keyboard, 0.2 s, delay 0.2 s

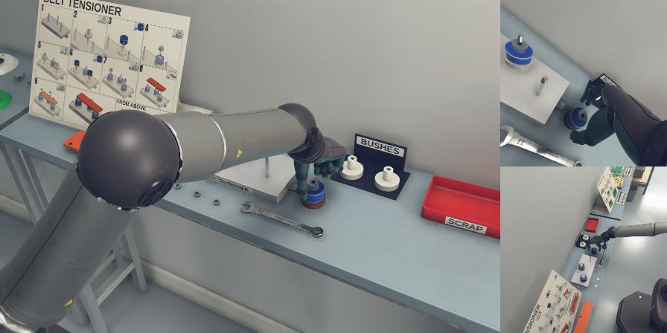R 80 713 800, 0 100 0, 51 0 86, 62, tips 15 8 124, 24 85 126, 7 85 126, -10 40 63, -22 39 56. Base. Camera 1641, -4 64 77, 100 6 0

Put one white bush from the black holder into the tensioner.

> r3 x1 ring 0 0 1 little 0 0 2
